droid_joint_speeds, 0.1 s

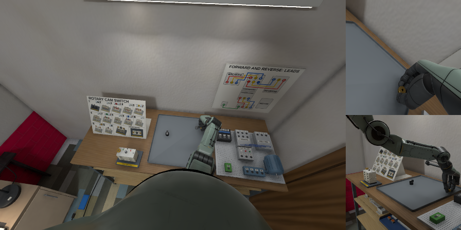R joints 13 31 45 22 -44 -37, 739 -84 11, -1 0 -100, 98 21 -1, 16, tips 20 38 148, 31 74 150, 8 74 150, -13 49 75. Torso joints 843. Base. Camera 103 15 952, 60 13 -79, 21 -98 0

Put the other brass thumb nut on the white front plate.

[0.00, -0.05, 0.18, -0.05, -0.13, 0.07, 0.98, 0.000, 0.000, 0.000, 0.000, 0.000, 0.000, 0.000, 0.000, 0.000, 0.000, 0.005, -0.017, 0.000, 0.000, 0.000, 0.00]
